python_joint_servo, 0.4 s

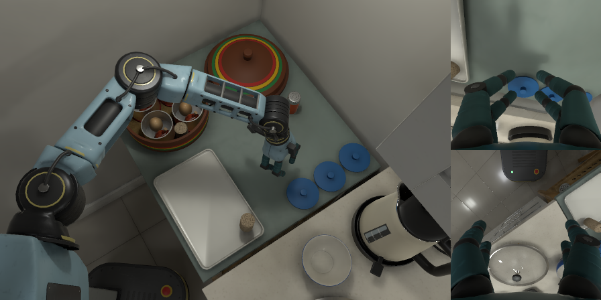R joints 72 11 -66 111 80 -115 3, 348 16 1098, 0 0 -100, 0 100 0, 112, tips 19 -66 131, 19 66 131, -19 66 131, -19 -66 131. L joints 80 75 -99 81 -82 59 60, 506 460 936, 21 -14 -97, 54 84 -1, 29, tips 18 23 131, 19 -23 131, -19 -22 131, -19 22 131. Torso joints 780. Base. Camera 382 92 1898, -3 38 -93, 100 8 0
right.servo_j([1.257, 0.195, -1.144, 1.934, 1.389, -2.011, 0.060])
right.gripper.move(0.112)
right.move_thumb(0.019, -0.066, 0.131)
right.move_index(0.019, 0.066, 0.131)
right.move_middle(-0.019, 0.066, 0.131)
right.move_ring(-0.019, -0.066, 0.131)
left.servo_j([1.400, 1.301, -1.723, 1.407, -1.424, 1.028, 1.046])
left.gripper.move(0.029)
left.move_thumb(0.018, 0.023, 0.131)
left.move_index(0.019, -0.023, 0.131)
left.move_middle(-0.019, -0.022, 0.131)
left.move_ring(-0.019, 0.022, 0.131)
torso.move(0.780)
base.move(0.000, 0.000, 0.000)

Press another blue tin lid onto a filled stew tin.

right.servo_j([1.258, 0.193, -1.144, 1.935, 1.390, -2.012, 0.065])
left.servo_j([1.397, 0.960, -1.731, 1.170, -1.556, 0.987, 1.604])
left.gripper.move(0.030)
